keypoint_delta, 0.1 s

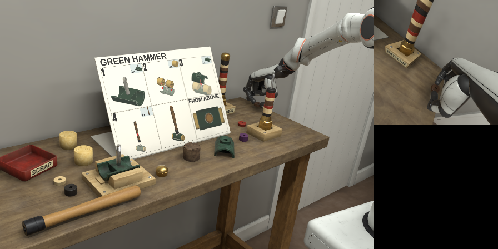R 325 550 1473, -3 100 4, -67 -5 75, 11, tips 25 42 154, 25 87 157, 9 63 91, -14 59 82, -31 59 74. Base. Camera 561, 3 41 91, 100 -7 0

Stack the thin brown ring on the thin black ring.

R501477496492500508507501491t500503499i501496498m500500500r500501499l501500500 B500500500
